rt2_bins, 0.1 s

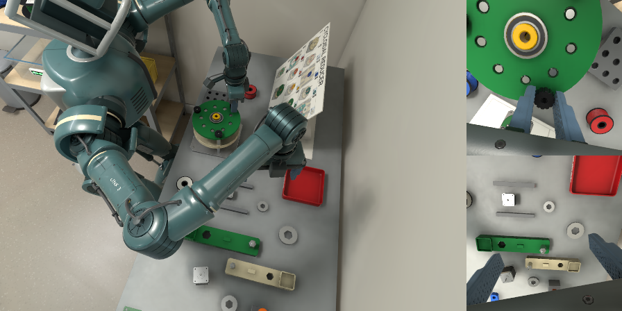R 464 -322 263, -1 0 -100, 100 -2 -1, 110. L 408 17 132, 0 0 -100, -6 100 0, 24. Base. Camera 330 -622 883, 7 50 -86, 100 -8 3

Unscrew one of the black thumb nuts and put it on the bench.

0 128 128 128 128 128 128 0 128 128 128 128 128 170 213 128 128 128
